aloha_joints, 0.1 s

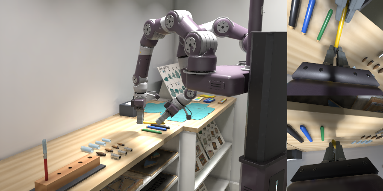R joints -41 63 31 97 1 -56 0, 393 93 940, 54 45 -71, -64 77 0, 10. L joints -5 55 34 73 1 18 44, 469 156 938, 0 0 -100, -64 77 0, 15. Torso joints 924. Base. Camera -739 1174 1396, 74 -64 -20, -65 -76 0
[-0.079, 0.956, 0.591, 1.273, 0.013, 0.318, 0.765, 0.16, -0.710, 1.107, 0.536, 1.698, 0.013, -0.980, 0.000, 0.11, 0.924, 0.000, 0.000, 0.000]

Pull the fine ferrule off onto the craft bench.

[-0.077, 0.959, 0.589, 1.269, 0.014, 0.322, 0.762, 0.10, -0.709, 1.107, 0.537, 1.699, 0.011, -0.982, 0.000, 0.00, 0.924, 0.000, 0.000, 0.000]
